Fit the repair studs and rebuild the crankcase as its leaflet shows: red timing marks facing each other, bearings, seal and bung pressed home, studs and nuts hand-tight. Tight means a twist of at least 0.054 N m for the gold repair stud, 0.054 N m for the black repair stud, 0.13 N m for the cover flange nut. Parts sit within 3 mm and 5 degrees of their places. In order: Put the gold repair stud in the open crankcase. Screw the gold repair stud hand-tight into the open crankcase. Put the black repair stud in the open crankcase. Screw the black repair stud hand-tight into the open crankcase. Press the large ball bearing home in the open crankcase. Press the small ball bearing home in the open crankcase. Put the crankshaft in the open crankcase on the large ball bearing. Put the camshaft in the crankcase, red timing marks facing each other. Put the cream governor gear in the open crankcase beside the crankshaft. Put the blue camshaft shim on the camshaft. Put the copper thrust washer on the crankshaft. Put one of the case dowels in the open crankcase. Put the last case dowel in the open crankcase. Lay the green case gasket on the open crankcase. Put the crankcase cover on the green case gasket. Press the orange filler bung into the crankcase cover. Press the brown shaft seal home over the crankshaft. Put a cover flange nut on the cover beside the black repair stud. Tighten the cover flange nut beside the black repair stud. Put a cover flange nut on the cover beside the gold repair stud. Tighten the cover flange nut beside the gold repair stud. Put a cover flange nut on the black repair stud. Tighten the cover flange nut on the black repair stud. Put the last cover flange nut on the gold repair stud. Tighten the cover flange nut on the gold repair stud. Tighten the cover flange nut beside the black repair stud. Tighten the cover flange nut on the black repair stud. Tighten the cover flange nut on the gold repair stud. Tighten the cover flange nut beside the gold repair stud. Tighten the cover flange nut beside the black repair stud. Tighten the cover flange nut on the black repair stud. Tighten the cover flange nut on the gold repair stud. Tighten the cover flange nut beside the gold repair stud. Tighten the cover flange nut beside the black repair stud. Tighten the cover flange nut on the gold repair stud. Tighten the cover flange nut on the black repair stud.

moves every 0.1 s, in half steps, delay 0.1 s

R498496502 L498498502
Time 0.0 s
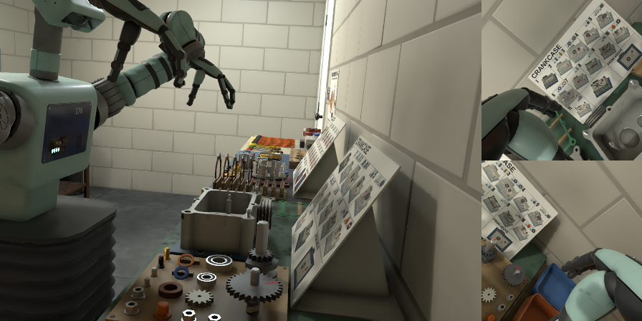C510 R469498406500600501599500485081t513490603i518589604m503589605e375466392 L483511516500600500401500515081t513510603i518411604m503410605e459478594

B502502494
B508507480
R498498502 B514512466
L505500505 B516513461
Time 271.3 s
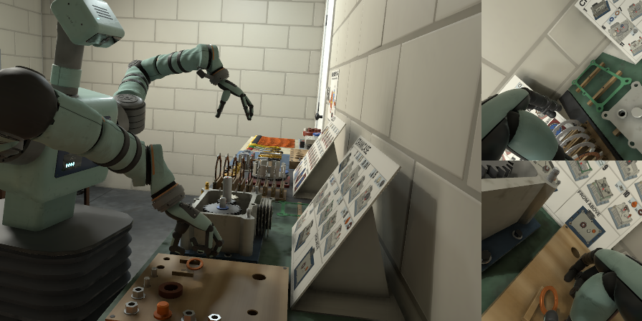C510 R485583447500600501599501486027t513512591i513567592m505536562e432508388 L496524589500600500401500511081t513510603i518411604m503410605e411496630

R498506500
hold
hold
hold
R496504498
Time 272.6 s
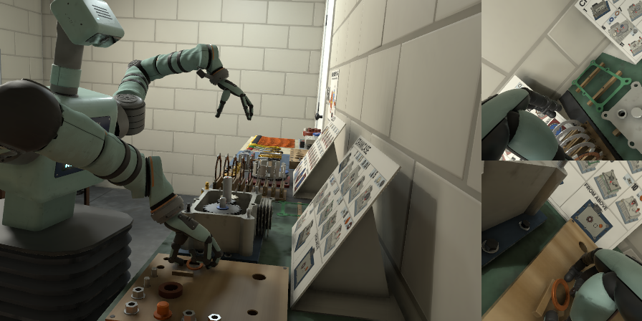C510 R485588447500600501599500486027t513512591i513567591m505536562e433511389 L496524589500600500401500511081t513510603i518411604m503410605e411496630

hold
hold
Rt500503500i500497500
Rt501505500i501495500
hold
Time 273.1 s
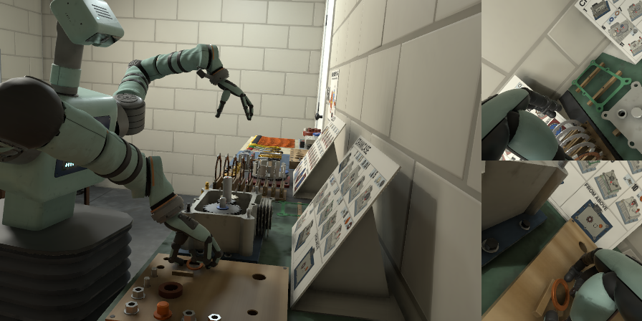C510 R485588447500600500599500486026t513513591i513566591m505536562e434511389 L496524589500600500401500511081t513510603i518411604m503410605e411495630

Ri500495500
Ri500495501
Rt500501500
Rt499498500i500499500
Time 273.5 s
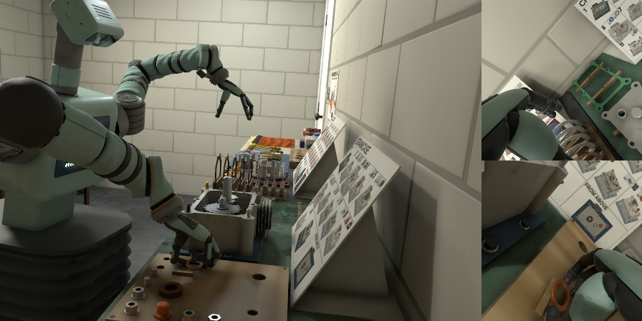C510 R485588447500600500599500486019t514517591i514560591m505536562e434511389 L496524589500600500401500511081t513510603i518411604m503410605e411495630

Rt499501499i500498499m500500499
Rt500501499m500500497
Rt500504499i500497499
Rm500500497
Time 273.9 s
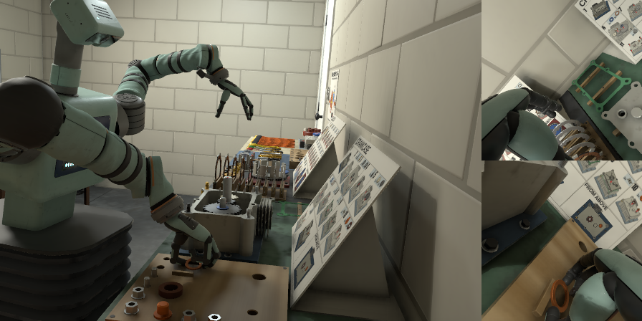C510 R485588447500600500599500486019t513517590i514559591m505536561e434511389 L496524589500600500401500511081t513510603i518411604m503410605e411495630

Rm500500497
R498494498t501502500i501496500
R498490498m500500498
R498484498
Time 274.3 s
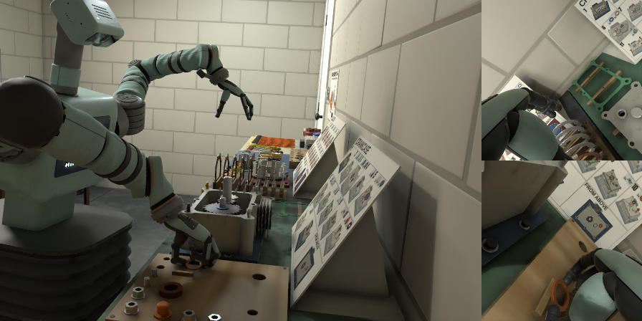C510 R485588447500600500599500486017t514518590i514559591m505536557e433511389 L496524589500600500401500511081t513510603i518411604m503410605e411495630

R498480500
R498474500
R498472500
R498482500
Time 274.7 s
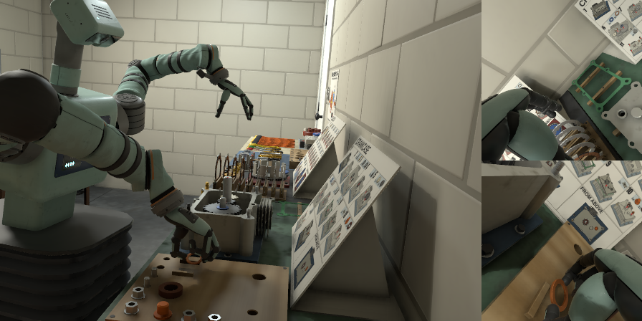C510 R485584447500600500599500486017t515518591i515559592m505536556e432508389 L496524589500600500401500511081t513510603i518411604m503410605e411495630

hold
hold
hold
R498484498
R498464498
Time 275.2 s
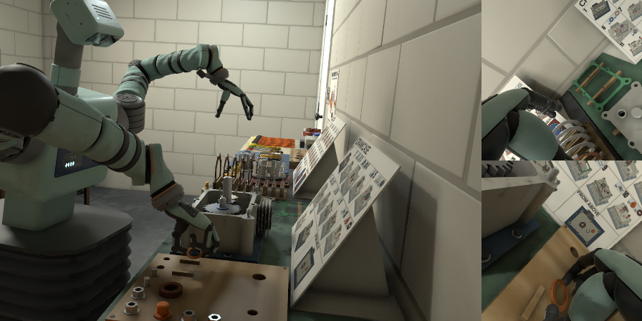C510 R485582447500600500599500486017t515518591i515559592m505536556e432507389 L496524589500600500401500511081t513510603i518411604m503410605e411495630

R498438498
R498414498
R496404504
R499406512
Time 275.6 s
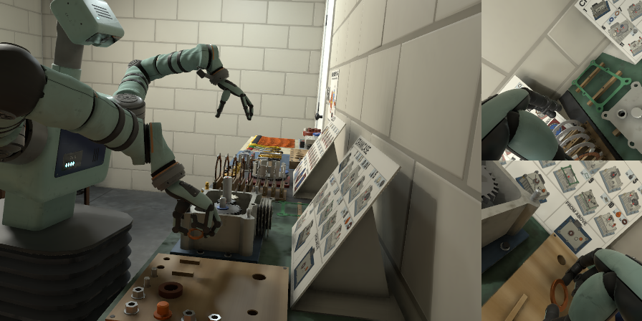C510 R485569447500600500599500486017t515518591i515559592m505536556e427500388 L496524589500600500401500511081t513510603i518411604m503410605e411495630

R506416536496496500500
R512432561490494499500
R516458583486492499500e557452576
R518478595486490499500
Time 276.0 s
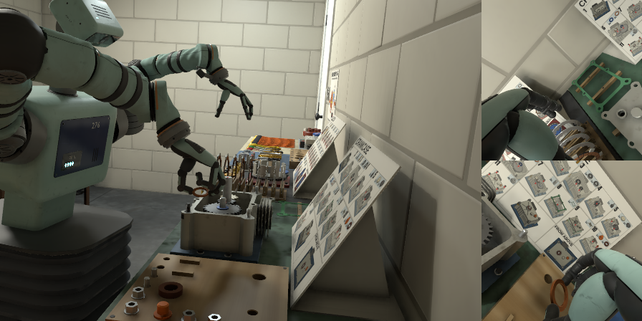C510 R486552454500600497599499488017t515518591i515559592m505536556e429489394 L496524588500600500401500511081t513510603i518411604m503410605e411495630

R519490597486490499500
R517496595486490499500
R517498595486490497500
R517500595486490497500
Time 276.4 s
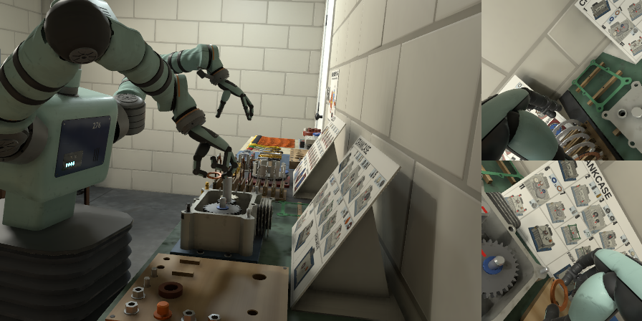C510 R491549475501599485600499496017t515518591i515559592m505536556e443482416 L496524589500600500401500511081t513510603i518411604m503410605e411495630

R517500595486490497500
R516498593488490497500
R513502579490490497500
R510508561492492499500
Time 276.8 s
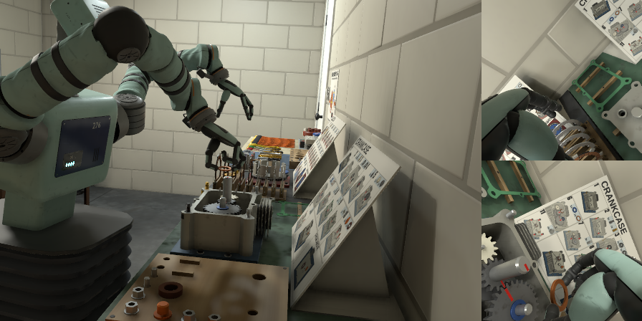C510 R496549497503596474600498503017t515518591i515559592m505536556e451481440 L496524589500600500401500511081t513510603i518411604m503410605e411495630

R504514532496496498500i500496498m500501499
R499516508
R498510498
hold
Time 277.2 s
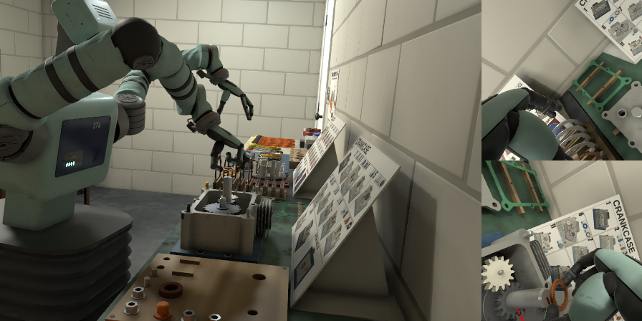C510 R498552505505595469600497507017t515518591i514558592m505537556e453483449 L496524589500600500401500511081t513510603i518411604m503410605e411495630

R498498498
hold
hold
R498500498502500504500
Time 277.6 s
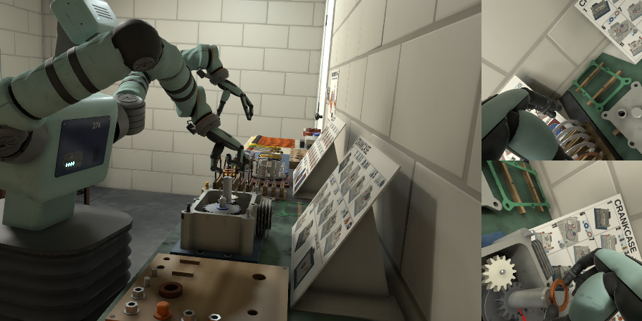C510 R498553505505595470600497507017t515518591i514558592m505537555e453484449 L496524589500600500401500511081t513510603i518411604m503410605e411495630

R498504498505500508500
R496506498503500508500
R496506498503500508500
R498506500502500506500
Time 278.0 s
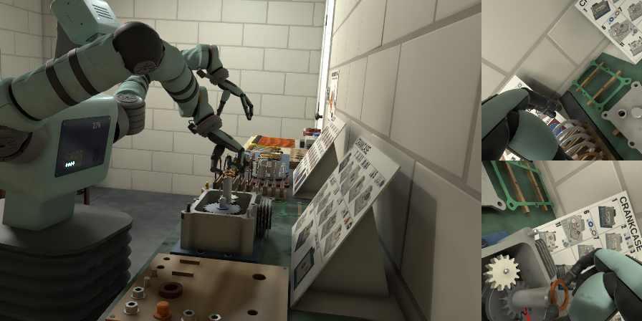C510 R497555505501596472600501507017t515518591i514558592m505537555e454485448 L496524589500600500401500511081t513510603i518411604m503410605e411495630

R498506500
R498504500
R498504498
R498504498
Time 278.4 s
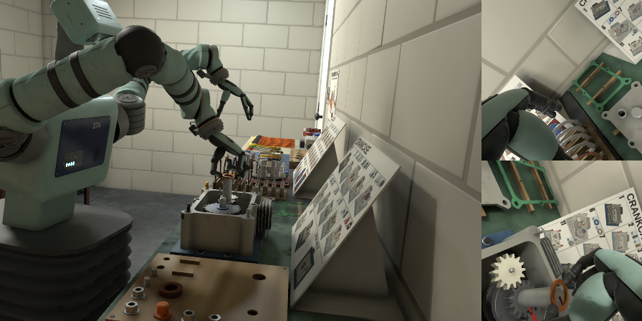C510 R497556506498596472600504507017t515518591i514558592m505537555e455487448 L496524589500600500401500511081t513510603i518411604m503410605e411495630

R498506498
R498506498
R498506498
R498504498t499503499i500496499
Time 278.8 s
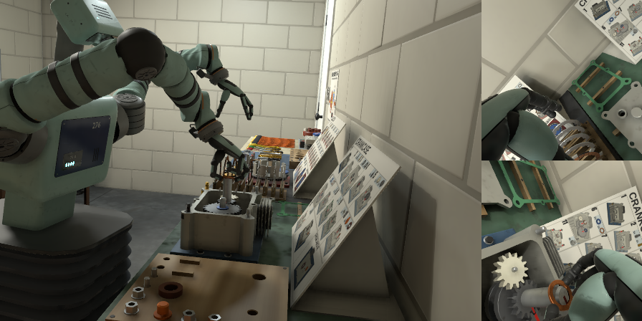C510 R497558505498596473600504507017t515518591i514557591m505537555e455488448 L496524589500600500401500511081t513510603i518411604m503410605e411495630

hold
Rt499503499i500498500
Ri500498500
Rt500502500m500500501
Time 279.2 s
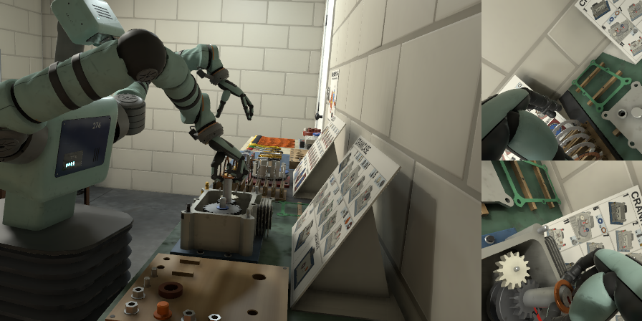C510 R497559505498596473600504507012t514521590i515554590m505537555e455488448 L496524589500600500401500511081t513510603i518411604m503410605e411495630

hold
hold
R498496496
hold
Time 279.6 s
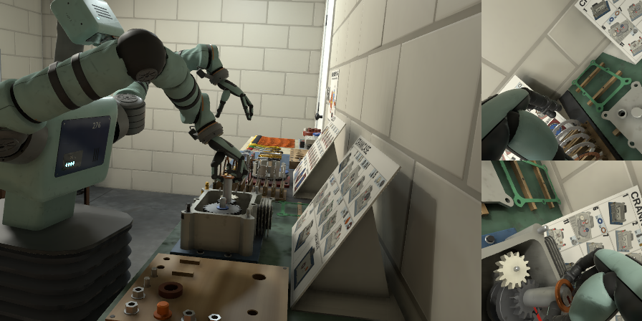C510 R497559505498596472600504507011t514522590i515553591m505537556e455488448 L496524589500600500401500511081t513510603i518411604m503410605e411495630

Rt500502499i500498500
Rm500499501
hold
R496498498500500498500t500501500i500499500
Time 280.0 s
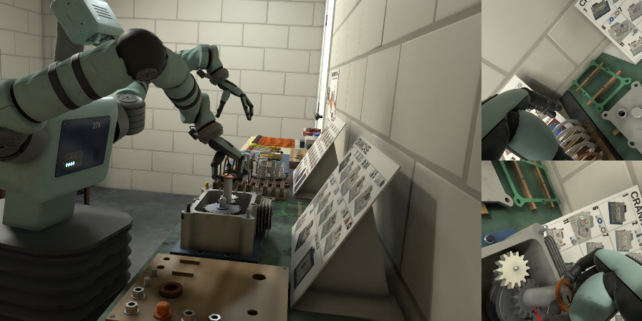C510 R497559505498596472600504507010t514523590i515553591m505537557e455488448 L496524589500600500401500511081t513510603i518411604m503410605e411495630

R494498496502500494500t500499500i500500499m500501499
R494496496502500494500t500498500i500501500m500501499
R494496496t500497500i500502500
R496498496t500497500i500502500
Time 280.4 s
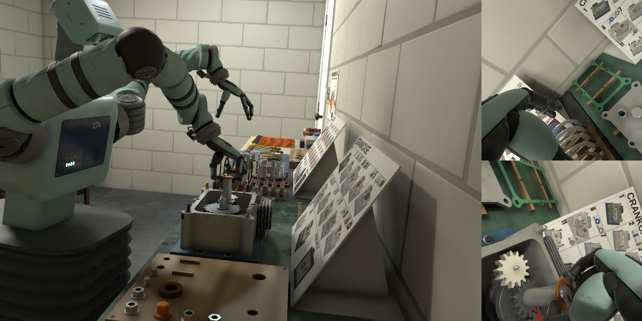C510 R497559505501596473600501507011t514522590i515554591m505537556e455487448 L496524589500600500401500511081t513510603i518411604m503410605e411495630

R496500498i500502500
R496502498
R498504498i500501499
R498502500t500501500
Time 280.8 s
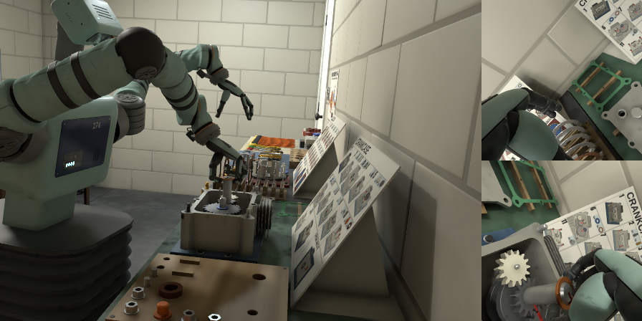C510 R497559505501596473600500507016t514519590i515557591m505537556e455487448 L496524589500600500401500511081t513510603i518411604m503410605e411495630

R498500500
hold
Ri500500501
hold
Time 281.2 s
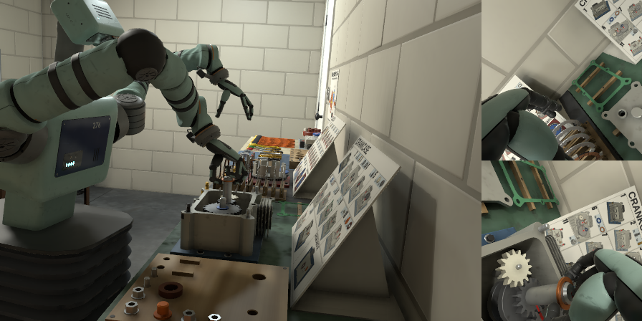C510 R497560505501596473600500507015t514520590i515557590m505537556e455488448 L496524589500600500401500511081t513510603i518411604m503410605e411495630

hold
hold
hold
R498494498512500499500
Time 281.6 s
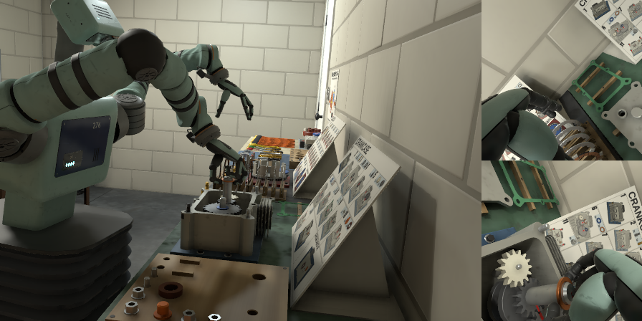C510 R497560505501596473600500507015t514520590i515557591m505537556e455488448 L496524589500600500401500511081t513510603i518411604m503410605e411495630

R498494498524500500500
R498494496534500504500
R500496494542500503500
R500496494544500503500
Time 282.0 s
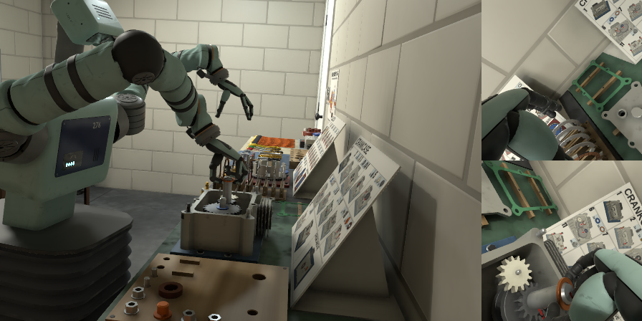C510 R497560506500599489600500507015t514520590i515557591m505537556e456490440 L496524589500600500401500511081t513510603i518411604m503410605e411495630

R498496498544500503500
R496498498544500503500
R498500498544500503500
R498502496544500505500
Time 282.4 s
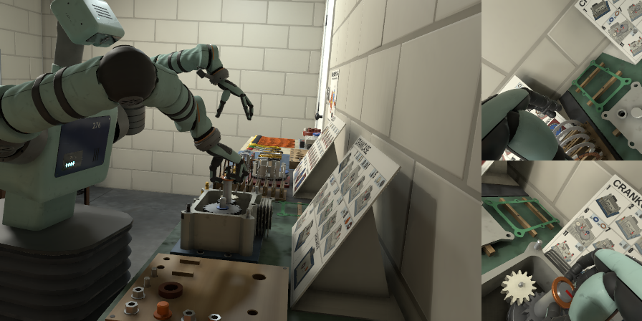C510 R497560506499597523600500507015t514520590i515557591m505537556e456498424 L496524589500600500401500511081t513510603i518411604m503410605e411495630

R498506496542498503500
R500516498532500502500i500501500m500500501
R498526498518500501500m500499503
R498532498508500501500i499501500m500499504
